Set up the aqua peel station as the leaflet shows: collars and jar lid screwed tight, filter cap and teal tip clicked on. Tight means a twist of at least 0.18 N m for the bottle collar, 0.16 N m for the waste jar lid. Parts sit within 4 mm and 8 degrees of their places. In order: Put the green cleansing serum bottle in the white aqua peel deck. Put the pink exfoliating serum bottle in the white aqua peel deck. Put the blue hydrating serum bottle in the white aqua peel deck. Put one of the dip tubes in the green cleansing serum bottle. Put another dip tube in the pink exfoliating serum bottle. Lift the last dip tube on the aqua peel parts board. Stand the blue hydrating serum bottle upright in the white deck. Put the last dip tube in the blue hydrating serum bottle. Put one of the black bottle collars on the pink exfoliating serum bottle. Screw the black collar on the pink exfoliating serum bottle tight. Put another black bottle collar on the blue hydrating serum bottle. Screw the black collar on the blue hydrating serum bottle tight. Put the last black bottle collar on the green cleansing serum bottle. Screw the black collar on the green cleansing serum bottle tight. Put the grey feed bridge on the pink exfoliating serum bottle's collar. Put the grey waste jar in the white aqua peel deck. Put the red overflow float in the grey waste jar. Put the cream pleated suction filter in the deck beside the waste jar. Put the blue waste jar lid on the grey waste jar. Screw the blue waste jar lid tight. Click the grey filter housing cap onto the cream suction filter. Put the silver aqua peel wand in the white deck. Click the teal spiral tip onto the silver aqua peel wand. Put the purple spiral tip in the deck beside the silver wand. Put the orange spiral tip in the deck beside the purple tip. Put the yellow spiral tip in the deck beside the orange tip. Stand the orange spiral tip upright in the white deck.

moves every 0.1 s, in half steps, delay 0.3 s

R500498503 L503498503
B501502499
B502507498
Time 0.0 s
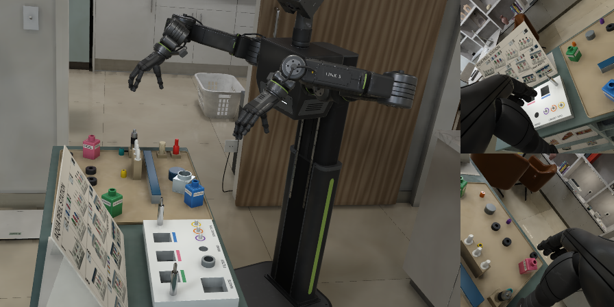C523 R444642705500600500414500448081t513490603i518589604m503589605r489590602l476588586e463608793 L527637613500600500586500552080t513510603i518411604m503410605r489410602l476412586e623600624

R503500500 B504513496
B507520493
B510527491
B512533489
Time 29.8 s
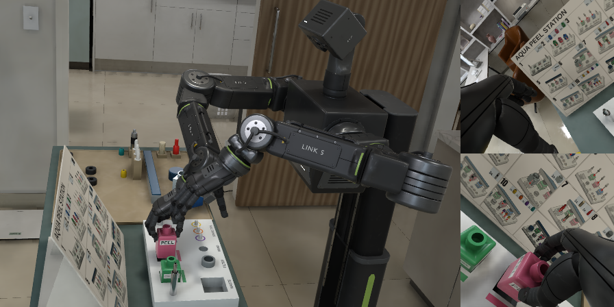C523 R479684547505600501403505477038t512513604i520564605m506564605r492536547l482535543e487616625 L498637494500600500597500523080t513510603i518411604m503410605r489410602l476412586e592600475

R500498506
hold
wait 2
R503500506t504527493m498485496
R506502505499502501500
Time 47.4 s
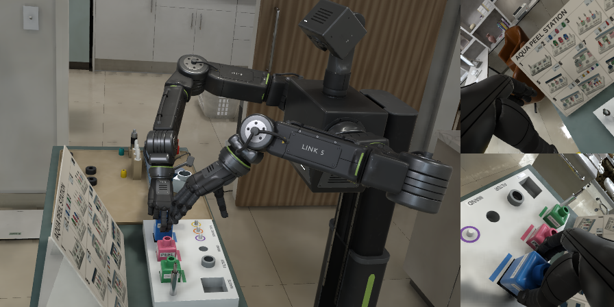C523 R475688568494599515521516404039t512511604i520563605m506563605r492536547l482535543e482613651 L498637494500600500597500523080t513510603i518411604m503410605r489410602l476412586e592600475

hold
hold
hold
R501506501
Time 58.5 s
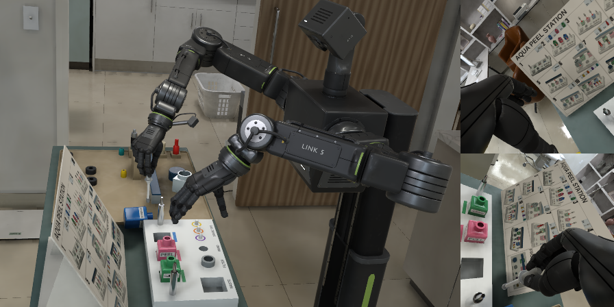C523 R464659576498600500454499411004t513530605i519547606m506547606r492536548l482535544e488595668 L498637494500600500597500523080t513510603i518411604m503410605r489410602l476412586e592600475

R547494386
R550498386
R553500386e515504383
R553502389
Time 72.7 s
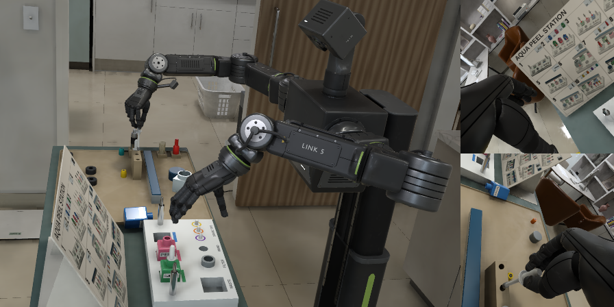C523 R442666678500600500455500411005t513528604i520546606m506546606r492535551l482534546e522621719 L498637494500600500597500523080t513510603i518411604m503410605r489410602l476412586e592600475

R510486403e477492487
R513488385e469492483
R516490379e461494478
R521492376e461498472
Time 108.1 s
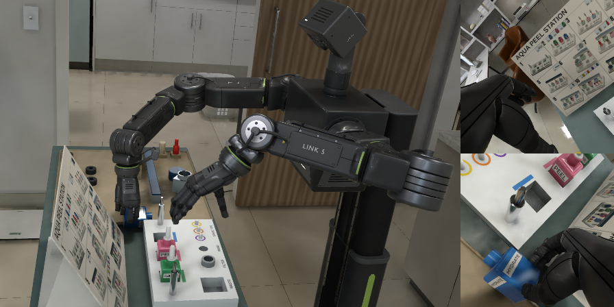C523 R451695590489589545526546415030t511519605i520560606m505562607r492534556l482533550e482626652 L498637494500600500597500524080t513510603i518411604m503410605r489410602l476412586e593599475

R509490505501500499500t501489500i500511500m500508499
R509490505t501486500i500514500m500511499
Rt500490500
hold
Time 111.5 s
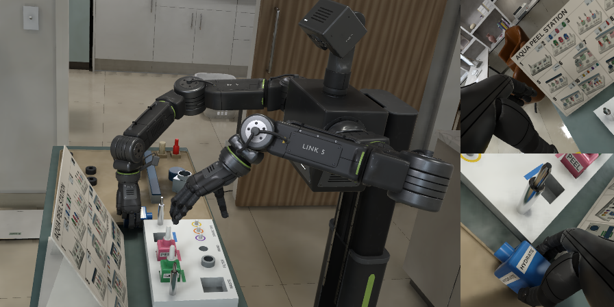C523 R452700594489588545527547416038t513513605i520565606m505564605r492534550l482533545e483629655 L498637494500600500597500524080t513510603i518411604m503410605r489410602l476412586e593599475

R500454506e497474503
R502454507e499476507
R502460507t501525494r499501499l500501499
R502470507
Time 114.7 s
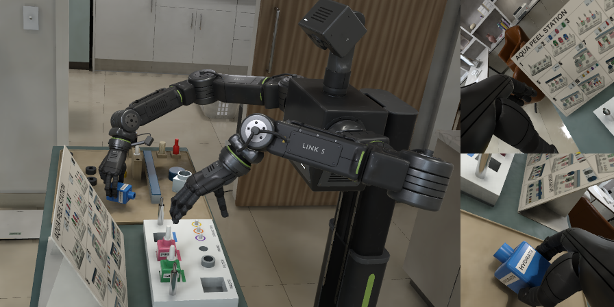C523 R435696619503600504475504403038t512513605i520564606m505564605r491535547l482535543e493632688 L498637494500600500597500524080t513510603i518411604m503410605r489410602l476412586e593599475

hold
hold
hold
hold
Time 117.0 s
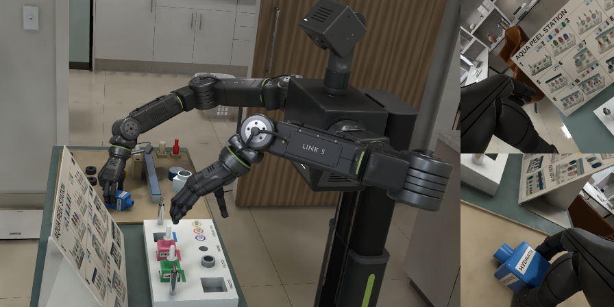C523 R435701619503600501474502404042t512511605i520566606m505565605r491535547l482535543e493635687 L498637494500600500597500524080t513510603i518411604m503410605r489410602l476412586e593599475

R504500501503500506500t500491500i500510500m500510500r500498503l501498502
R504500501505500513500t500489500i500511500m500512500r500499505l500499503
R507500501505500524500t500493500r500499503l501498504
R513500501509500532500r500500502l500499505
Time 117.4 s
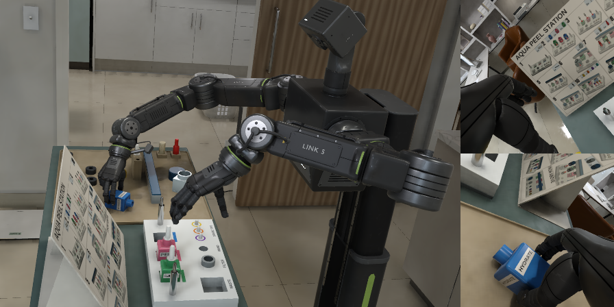C523 R435701619503600501474502404049t512508605i520570606m505569606r491535548l482535543e493635687 L498637494500600500597500524080t513510603i518411604m503410605r489410602l476412586e593599475

R516500501509500538500r500500502
R520498499510500542500e510478522
R518498498510498542500r500500502e511486521
R520500496510498542500r500500502e511504515
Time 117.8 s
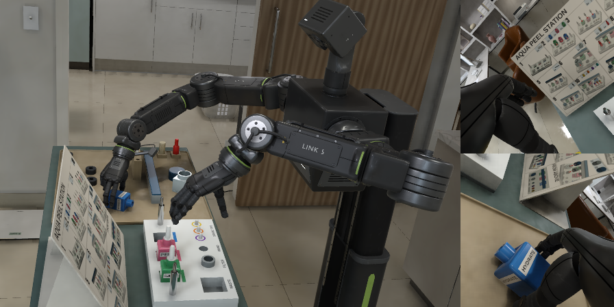C523 R436701619488599506473502404068t512499605i520579606m505580605r491534552l482532548e495632691 L498637494500600500597500524080t513510603i518411604m503410605r489410602l476412586e593599475

R518502495510498542500e515520516
R517502496509498543500
R515502498509500543500r500500501
R515502498511500545500
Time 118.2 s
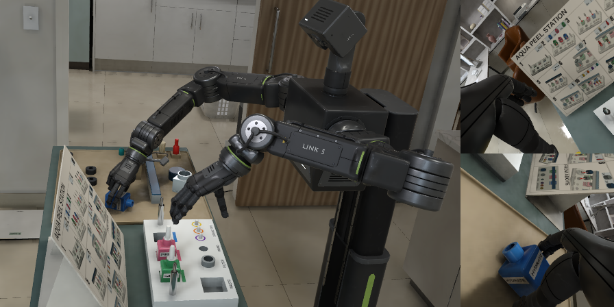C523 R438701619463592512473502404068t512499605i520579606m505580605r491534554l482532550e497632695 L498637494500600500597500524080t513510603i518411604m503410605r489410602l476412586e593599475

R515502498511500545500
R515502498511500545500
R513502498510500542500
R513502498510500536500
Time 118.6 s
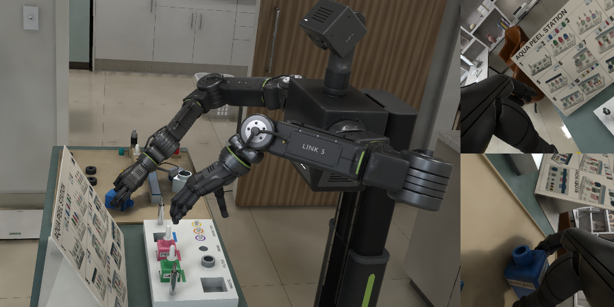C523 R440701618441579517473501404068t512499605i520579606m505580605r491534555l482532550e501640697 L498637494500600500597500524080t513510603i518411604m503410605r489410602l476412586e593599475

R510500498507500528500
R508500500505498521500
hold
hold
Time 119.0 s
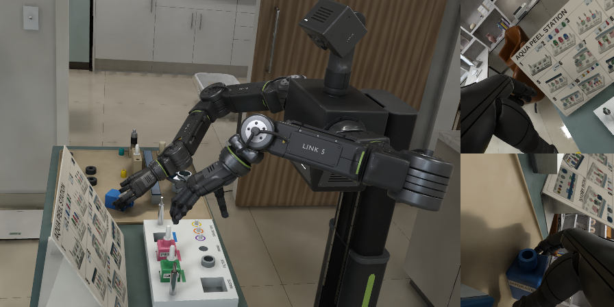C523 R442701618424562522473501404068t512499605i520579606m505580605r491534555l482532550e504646697 L498637494500600500597500524080t513510603i518411604m503410605r489410602l476412586e593599475

R503500500500500503500
hold
hold
hold
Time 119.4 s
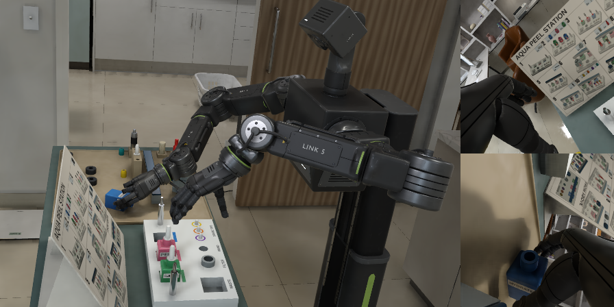C523 R442701618420556522474500404068t512499605i520579606m505580605r491534555l482532550e504648697 L498637494500600500597500524080t513510603i518411604m503410605r489410602l476412586e593599475

hold
hold
hold
R500500503
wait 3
R501502501500506500500t500501500i500498500m500498500
R503504500500510500500t500507500i500493500m500492500
Rt500510500i500489500m500488500
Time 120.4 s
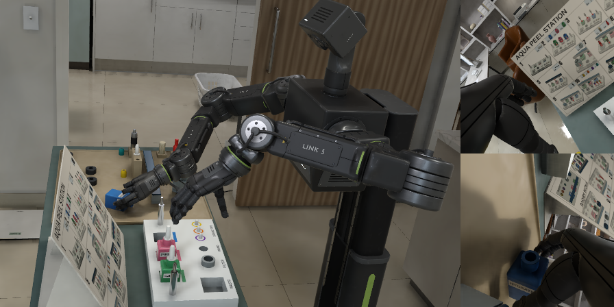C523 R442701618420556522473500404068t512499605i520579606m505580605r491534555l482532550e504648697 L498637494500600500597500524080t513510603i518411604m503410605r489410602l476412586e593599475

R500500500500506500500t500510500i500489500m500488500
Rt500510500i500489500m500489500
R501498501t500510500i500495500m500498500
Rt500499500i500499500m500499500
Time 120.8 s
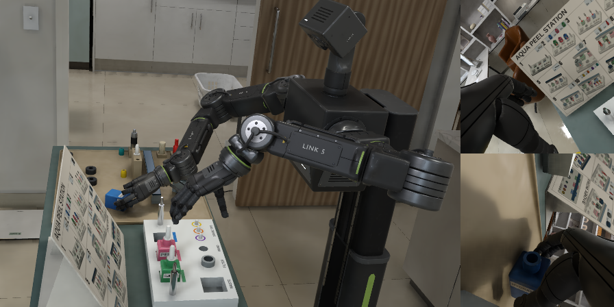C523 R442702618421556526469500405051t512506605i520570606m505570606r491534555l482532550e504649696 L498637494500600500597500524080t513510603i518411604m503410605r489410602l476412586e593599475

Rt501508499i500496499m500495498r500500499
Rt501518497i499490498m500488497r500500497l501501498
R501498501t502526494i499487497m500486496
R501492501l501501498
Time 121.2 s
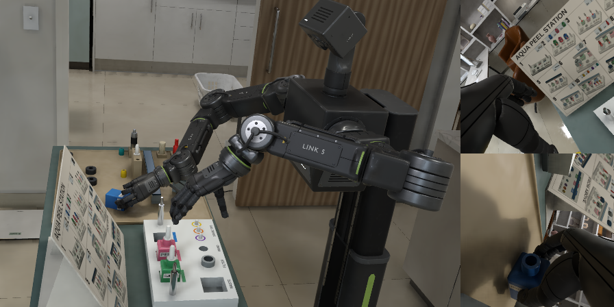C523 R442702618421556526468500405042t512511605i520565606m505566606r491534555l482532550e504649696 L498637494500600500597500524080t513510603i518411604m503410605r489410602l476412586e593599475

R501484501t502528493i499485497m499485496r500500498l500500498
R501472501r500500498l500500498
R501462501i498485497r500500498l500500498
R501456501r500500498l500501498e493474507
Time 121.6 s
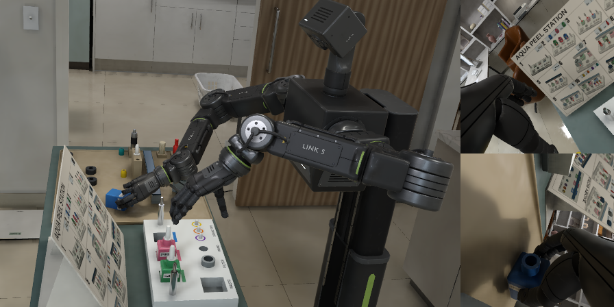C523 R442701618421556526468500405038t513513605i520563605m506564605r492534553l482533547e504649696 L498637494500600500597500524080t513510603i518411604m503410605r489410602l476412586e593599475

R501456501
R501462501r500501498l500501498
R503472500
R503482500
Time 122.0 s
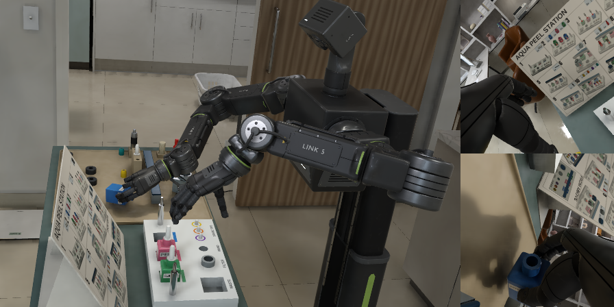C523 R442695618421556526468500405038t513512605i520563605m505563605r492534550l482534545e503645697 L498637494500600500597500524080t513510603i518411604m503410605r489410602l476412586e593599475

Ri499486497r500501499
hold
hold
R503482500500498497500
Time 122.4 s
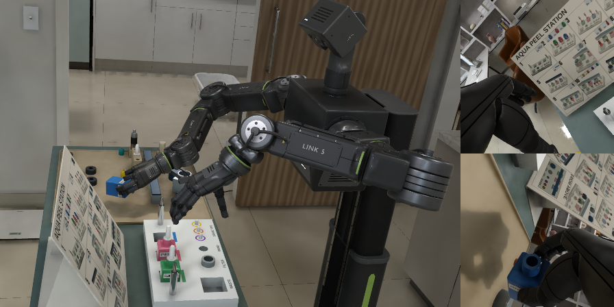C523 R442691618421556526468500405038t513512605i520563605m505563605r492535548l482535543e503644698 L498637494500600500597500524080t513510603i518411604m503410605r489410602l476412586e593599475

R503468497500498494500
R502460486495494485500
R503464473493492475500
R507470460490490466500
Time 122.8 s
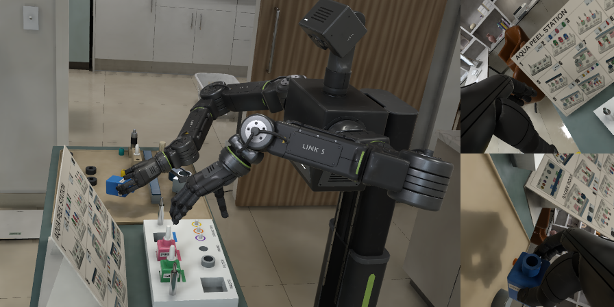C523 R442689617422556526469500405038t513512605i520563605m505563605r492535548l482535543e502642698 L498637494500600500597500524080t513510603i518411604m503410605r489410602l476412586e593599475

R509474451491488462500
R513478447491486459500
R517480445491486459500
R517484448491486459500e469462463
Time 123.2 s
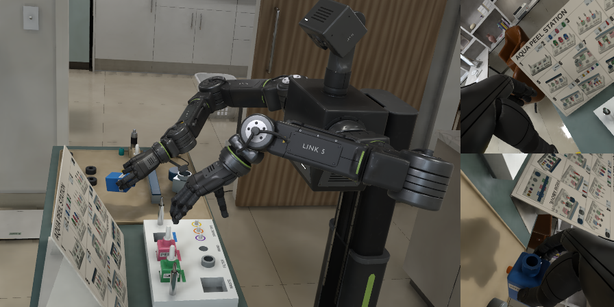C523 R443684612430569520473501404038t513512605i520563605m505563605r492535548l482535543e499637696 L498637494500600500597500524080t513510603i518411604m503410605r489410602l476412586e593599475

R519486450492486458500e470466462
R523486451494486459500e471472457
R526488454495488458500e474480457
R528488452495488458500
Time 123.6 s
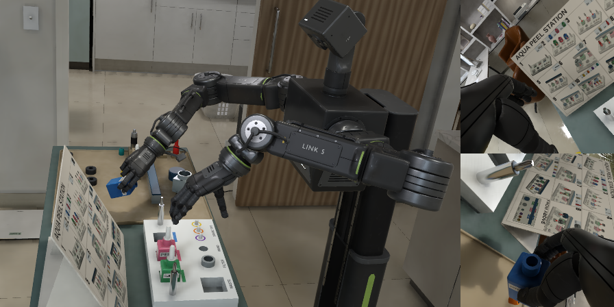C523 R446682602448585511482502402038t513512605i520563605m505563605r492535548l482535543e493631690 L498637494500600500597500524080t513510603i518411604m503410605r489410602l476412586e593599475

R528486452495488458500
R529488451498486458500
R532492450498486458500
R535492450498486458500
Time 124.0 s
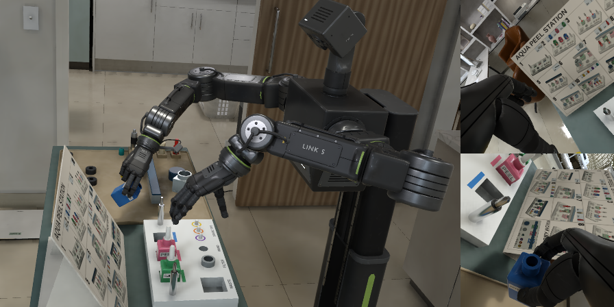C523 R451680593471595506490503400038t513512605i520563605m505563605r492535548l482535543e489628682 L498637494500600500597500524080t513510603i518411604m503410605r489410602l476412586e593599475

R535494453500486459500
R536494454502486459500
R538496456502488459500
R539496457502488459500
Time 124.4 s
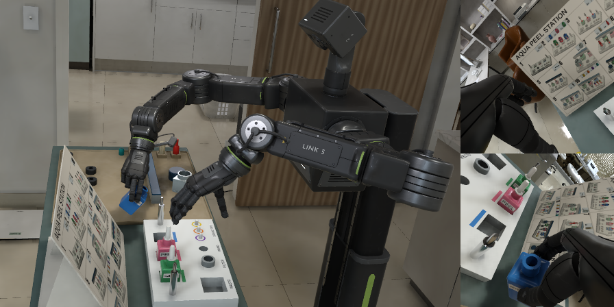C523 R457679584496600503500503400038t513512605i520563605m505563605r492535548l482535543e486629673 L498637494500600500597500524080t513510603i518411604m503410605r489410602l476412586e593599475

R541498461504488457500e491512432
R542500463505486459500
R544504464507486460500
R541512470507488463500e500516432
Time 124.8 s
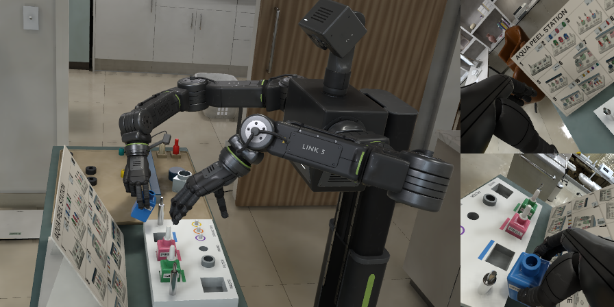C523 R464679576521598506509504400038t513512605i520563605m505563605r492535548l482535543e484632661 L498637494500600500597500524080t513510603i518411604m503410605r489410602l476412586e593599475

R537520477506490467500e502512442
R525528488505494477500e504512457
R515532495502496486500e504518469
R507522501e502514480
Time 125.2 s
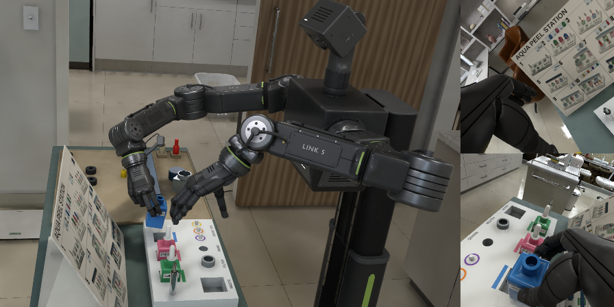C523 R471680570543589512518505402038t513512605i520563605m505563605r492535548l482535543e484634650 L498637494500600500597500524080t513510603i518411604m503410605r489410602l476412586e593599475

hold
R500502503
hold
hold
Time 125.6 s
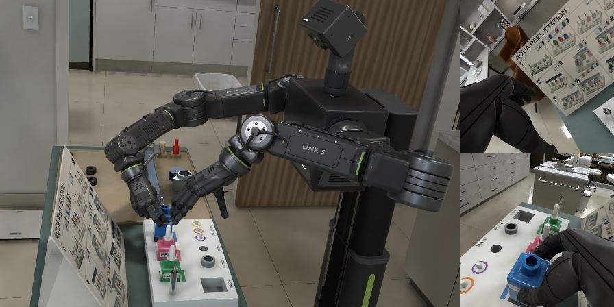C523 R474685569551585515521505402038t513512605i520563605m505563605r492535548l482535543e484637647 L498637494500600500597500524080t513510603i518411604m503410605r489410602l476412586e593599475

R503502503499500499500t501528492r500501499
R503508503500498497500e501500490
R504510501500498497500e501494490
R504510501e499494489
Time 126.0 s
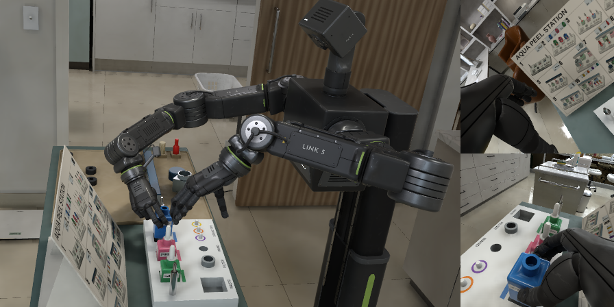C523 R474685569551585515521505402038t512512605i520563605m505563605r492536548l482535543e484637647 L498637494500600500597500524080t513510603i518411604m503410605r489410602l476412586e593599475

R503510503e501500493
R503510503e501504493
R503512503
R503510503
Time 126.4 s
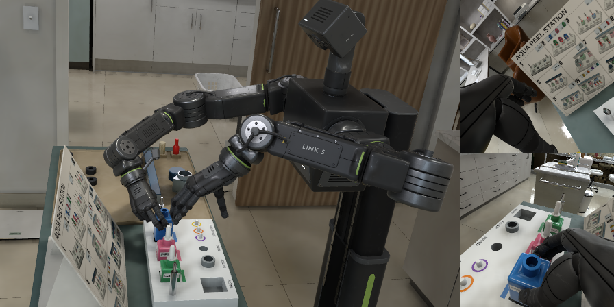C523 R474687568552584515522504402038t511512604i520563605m505563606r492536547l482535543e484636645 L498637494500600500597500524080t513510603i518411604m503410605r489410602l476412586e593599475

R501506501
hold
hold
hold
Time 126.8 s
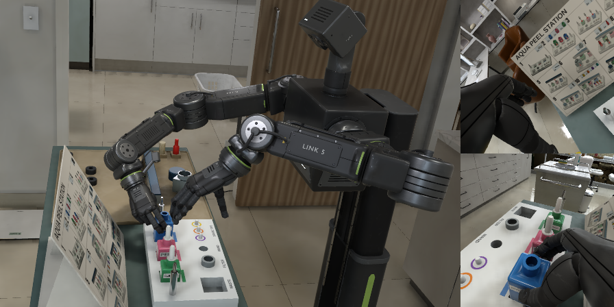C523 R474689569552584515521504402038t511512604i520563605m505563606r492536547l482535543e484637645 L498637494500600500597500524080t513510603i518411604m503410605r489410602l476412586e593599475

R502510504499500499500t503528493i498486497
R502520504499502499500
R502526504
R500522503
R501514501
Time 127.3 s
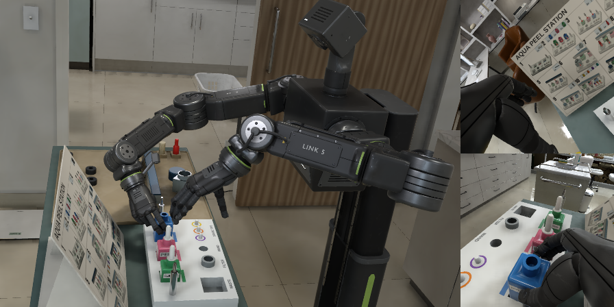C523 R474690569552584515522504402038t512512604i520563605m505563606r492536547l482535543e485638645 L498637494500600500597500524080t513510603i518411604m503410605r489410602l476412586e593599475

hold
R503500503
hold
hold
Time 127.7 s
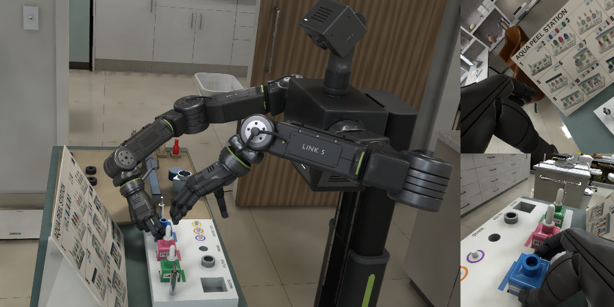C523 R474694568553584514521504402038t512512604i519563605m505563605r492536547l482535543e485640644 L498637494500600500597500524080t513510603i518411604m503410605r489410602l476412586e593599475

Rt502522496i499490498m500489497
R502498504t501507499i500496499m500496499
Rt500499500i500501500m500501500
R503494503t500499500i500501500
R503480503t500499500i500502500m500502500
R503462503t500499500i500502500m500502500
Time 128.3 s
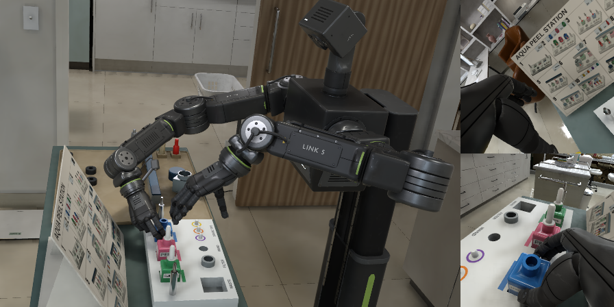C523 R474694569552584514521504402041t512510604i520564605m505564606r492536547l482535543e485640644 L498637494500600500597500524080t513510603i518411604m503410605r489410602l476412586e593599475

R502438504t500496500i500505500m500505500r500499501l500500501
R499420507t500492500i500510500m500510500r500500503l500499503e489456515
R495414523497504503500i500510500m500510500r500499504e489452539
R491420546497508506500t501496500l501499504e492452563
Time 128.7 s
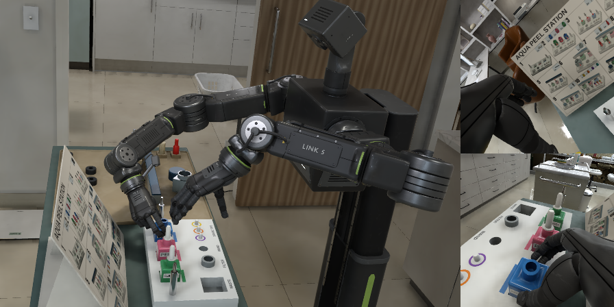C523 R474689569552584514521504402046t512508605i520567605m505567606r492536547l482535543e484638646 L498637494500600500597500524080t513510603i518411604m503410605r489410602l476412586e593599475

R484434577498512511500r500498503l501499503e499460593
R476450603496514516500t501503500i500497500m500497500r500499505l501499504e506464612
R471464620496516516500t500509500i500491500m500491500e518472622
R469474626496516516500t500512500i500488500m500488500e528478620
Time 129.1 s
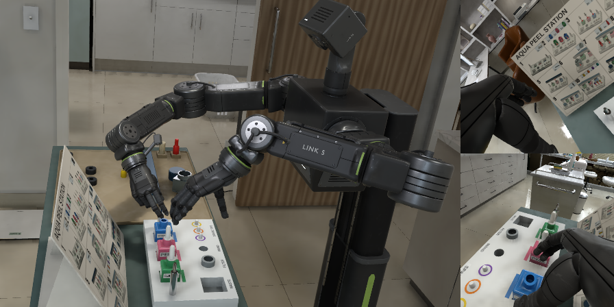C523 R472675575549586511516503401062t512502605i520577605m505577606r492535552l482533548e483629656 L498637494500600500597500524080t513510603i518411604m503410605r489410602l476412586e593599475

R469482626498516517500t500502500i500499500m500499499e536484614
R469490626498516517500t500511499i500495500m500495499r500500499l500501499e540486604
R470494625498514517500t500503500m500496500r500499500l500501500
R470496625501514517500t500503500i500496500
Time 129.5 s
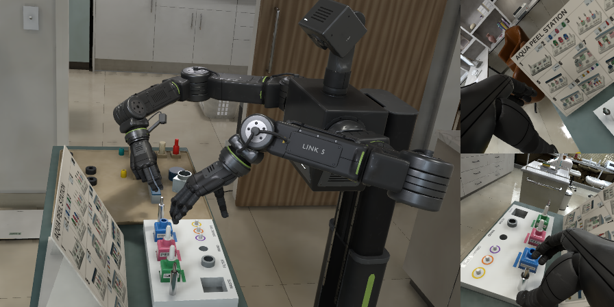C523 R467670596541591505506502400044t513511605i520567605m505567606r492534556l483532550e487625678 L498637494500600500597500524080t513510603i518411604m503410605r489410602l476412586e593599475

R466498626501514517500t500508499i500495499m500496499r500500499l500500499
R463500626501516517500t500501500i500499500m501500500r500501500l500499500
R463498626501516517500t500499500i500501500m500501500
R465496625502516518500r500500501e549490559
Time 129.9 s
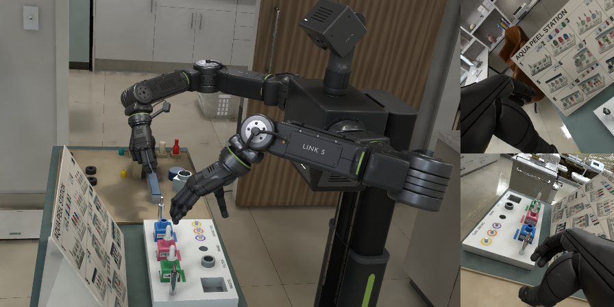C523 R461669617531595500497502400034t513516604i520563605m505563605r492533555l482533550e496623695 L498637494500600500597500524080t513510603i518411604m503410605r489410602l476412586e593599475

R465498625502516518500t500498500e552490553
R465500625502516518500e547492546
R467504625504514517500
R472508626504514517500
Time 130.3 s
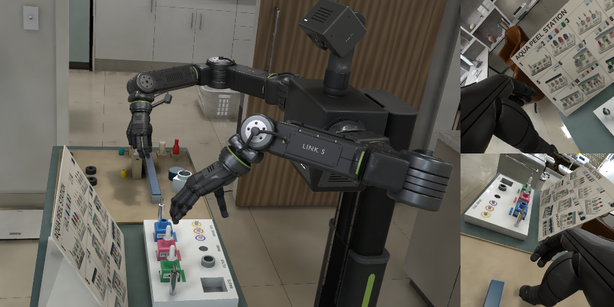C523 R453669639520598498486501401035t513516604i520564605m505564605r492534556l482532550e506622706 L498637494500600500597500524080t513510603i518411604m503410605r489410602l476412586e593599475

R472510623505516518500
R470510619505516518500
R472516607504514517500
R477522590503512514500
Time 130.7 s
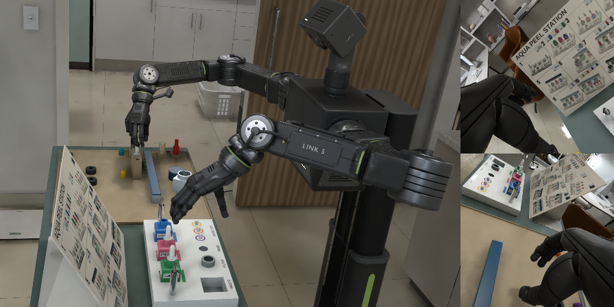C523 R447670661510600498477500403036t513515604i520564605m505564605r492534556l482532550e514622713 L498637494500600500597500524080t513510603i518411604m503410605r489410602l476412586e593599475

R484528559
R491530530503506506500
R496522510
R500510503
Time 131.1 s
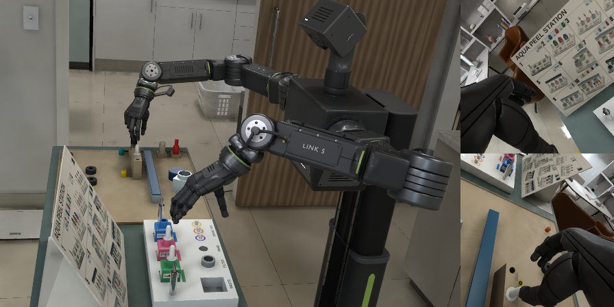C523 R442674678501600499470500405036t513515604i520564605m505564605r492534556l482532550e518623716 L498637494500600500597500524080t513510603i518411604m503410605r489410602l476412586e593599475

hold
hold
hold
hold
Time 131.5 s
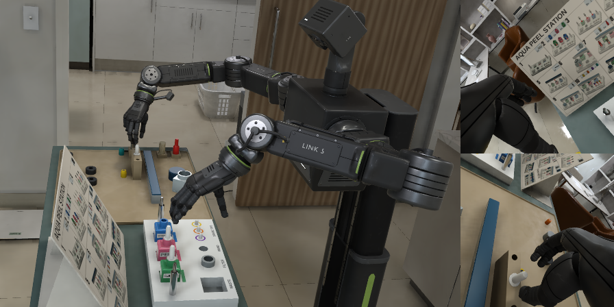C523 R442677679500600500469500405036t513515604i520564605m505564605r492534556l482532550e518624716 L498637494500600500597500524080t513510603i518411604m503410605r489410602l476412586e593599475

hold
R503498497
hold
R503496497
hold
R501498499
hold
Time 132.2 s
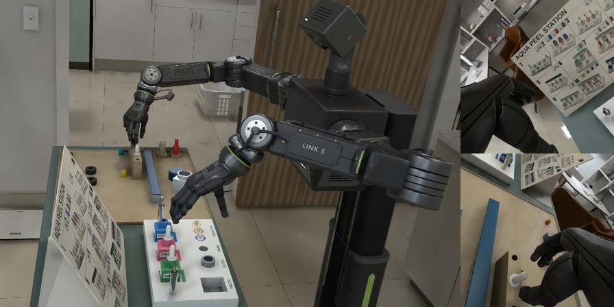C523 R442677679500600500469500405036t513515604i520564605m505564605r492534556l482532550e518623716 L498637494500600500597500524080t513510603i518411604m503410605r489410602l476412586e593599475

hold
R500508497
R500520494
R500532494
R500538497
R501536499
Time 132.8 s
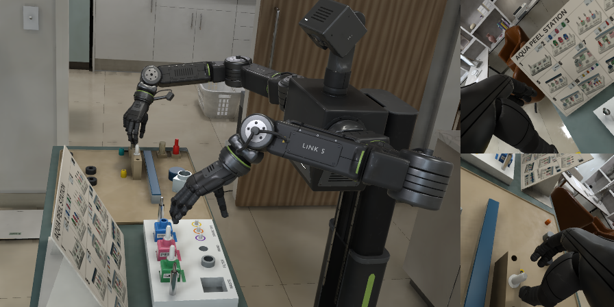C523 R441678679500600500469500405036t513515604i520564605m505564605r492534556l482532550e518624716 L498637494500600500597500524080t513510603i518411604m503410605r489410602l476412586e593599475

R503528500
R504516501
hold
hold
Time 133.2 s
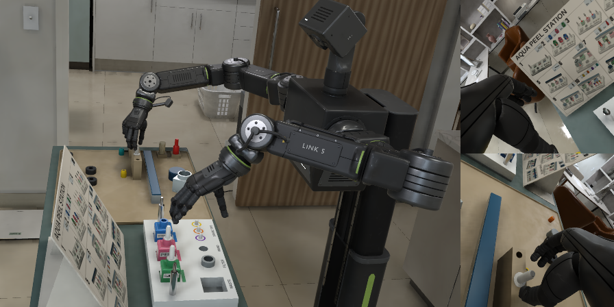C523 R441684678500600500468500405036t513515604i520564605m505564605r492534556l482532550e517626715 L498637494500600500597500524080t513510603i518411604m503410605r489410602l476412586e593599475

Rt500503500i500498500m500497500
Rt500505500i500495500m500495500
hold
Rt500504500i500495500m500495500
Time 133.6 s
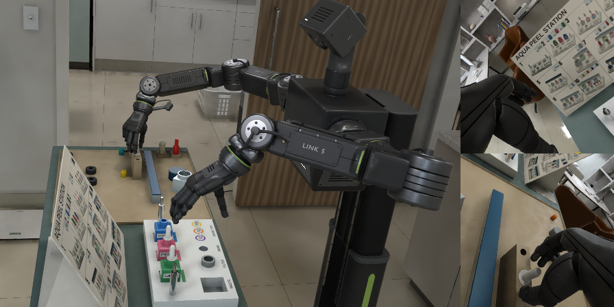C523 R441686678500600500469500405035t513516604i520563605m505563605r492534556l482532550e517626715 L498637494500600500597500524080t513510603i518411604m503410605r489410602l476412586e593599475

Rt500504500i500495500m500495500
Ri500495500m500495500
Rt500504500i500495500m500495500
Rt500504500i500495500m500495500
